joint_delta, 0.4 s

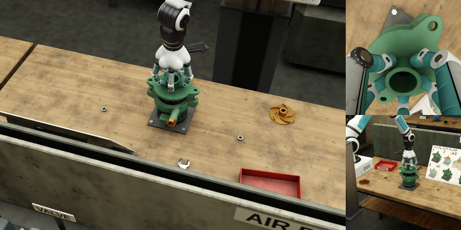R joints 23 37 109 0 34 3, 528 -194 173, 0 0 -100, 90 -43 0, 41, tips 0 -29 146, 28 -9 146, 16 23 146, -16 23 146, -27 -8 146. Torso joints 830. Base. Camera 1416 53 1090, -62 -17 -76, -27 96 1

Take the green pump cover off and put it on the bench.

R505494501500507495485t500525487i464512476m479470477r520473479l535511477
